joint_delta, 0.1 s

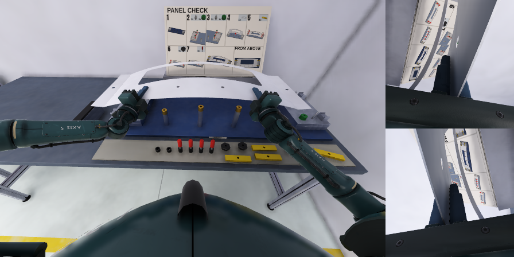R joints 21 44 -30 113 -30 -35 -6, 597 -259 214, 99 6 11, 9 18 -98, 3. L joints 85 54 -113 109 -43 -53 48, 610 198 214, 96 -24 13, -8 20 98, 3. Torso joints 360. Base. Head 0 46. Camera 113 -1 493, 70 0 -72, 0 -100 0

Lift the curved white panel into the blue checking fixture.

R485485518496452522516498 L491500504496467485516497 B501480500
